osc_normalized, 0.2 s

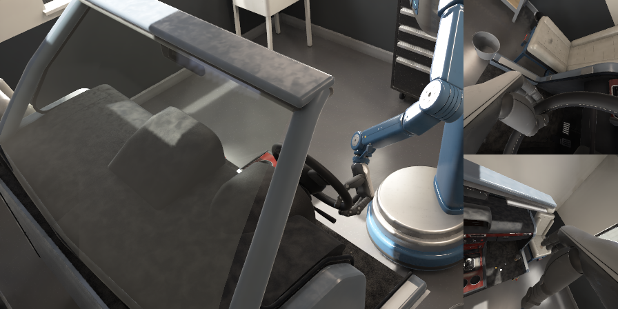R 842 8 1772, 0 0 -100, 100 0 0, 136, tips 21 -15 175, 30 148 177, 6 149 178, -18 150 173, -40 147 146. L 529 689 1001, 76 60 -27, 59 -44 68, 14, tips 20 -47 175, 29 -83 179, 5 -82 179, -17 -84 172, -40 -79 156. Camera 674 2043 2513, 13 -74 -66, -99 -6 -13

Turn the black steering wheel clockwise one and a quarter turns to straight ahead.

[0.001, -0.003, 0.000, 0.000, 0.000, 0.000, -1.00, 0.000, 0.000, 0.000, 0.000, 0.000, 0.000, 0.000, 0.000, 0.000, 0.000, 0.000, 0.000, 0.000, 0.000, 0.000, -0.011, 0.041, 0.047, 0.071, 0.062, -0.024, 1.00, 0.000, 0.000, 0.000, 0.000, 0.000, 0.000, 0.000, 0.000, 0.000, 0.000, 0.000, 0.000, 0.000, 0.000, 0.000]
